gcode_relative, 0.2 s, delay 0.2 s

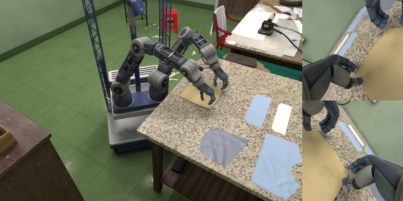R 595 317 801, 3 4 -100, 63 78 5, 28, tips 13 19 105, 18 60 105, 3 60 105, -10 60 102. L 491 440 791, 5 2 -100, -82 -58 -5, 28, tips 12 -19 105, 17 -59 106, 4 -60 105, -11 -60 102. Camera 1387 -137 1602, -72 13 -68, 20 98 -3

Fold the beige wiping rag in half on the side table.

T1 G91 G1 X0.0 Y0.7 Z-0.5 A-0.1 B0.1 C0.5 S27.9
T2 G91 G1 X0.1 Y-0.1 Z0.0 A0.0 B0.0 C0.0 S28.3
